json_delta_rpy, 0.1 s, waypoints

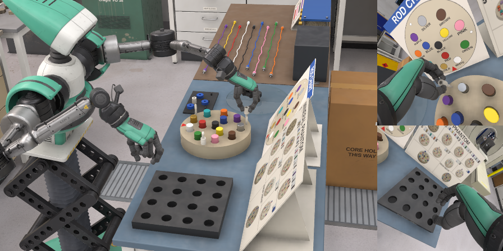R 433 -342 181, 0 0 -100, 100 1 0, 31, tips 15 24 124, 23 70 125, 6 70 125, -10 40 66, -22 39 59. L 669 95 113, 0 0 -100, -99 -16 0, 9, tips 15 -35 124, 24 -60 125, 6 -59 125, -10 -42 56, -22 -42 51. Base. Camera 849 -1539 1039, -20 83 -52, 98 20 -5

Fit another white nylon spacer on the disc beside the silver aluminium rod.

{"right": {"position": {"x": -0.3, "y": 0.8, "z": 0.2}, "grip": 0.31, "thumb": {"thumb_x": 0.3, "thumb_y": 0.3, "thumb_z": 0.0}, "index": {"index_x": 1.0, "index_y": 0.2, "index_z": 0.0}, "middle": {"middle_x": 0.0, "middle_y": -0.2, "middle_z": 0.0}, "ring": {"ring_x": -0.1, "ring_y": 0.0, "ring_z": 0.1}, "little": {"little_x": 0.2, "little_y": 0.0, "little_z": 0.0}}, "left": {"position": {"x": -0.8, "y": -0.4, "z": -22.0}, "rotation": {"roll": 0.1, "pitch": 0.0, "yaw": -0.7}, "grip": 0.00, "thumb": {"thumb_x": 0.0, "thumb_y": -6.1, "thumb_z": -1.9}, "index": {"index_x": -0.9, "index_y": 2.9, "index_z": -0.9}, "middle": {"middle_x": 0.0, "middle_y": 3.9, "middle_z": -1.7}, "ring": {"ring_x": -0.3, "ring_y": -0.3, "ring_z": 1.2}, "little": {"little_x": 0.0, "little_y": 0.0, "little_z": 0.4}}, "base": {"forward": -0.2, "left": -0.6, "turn_left": 0.0}}
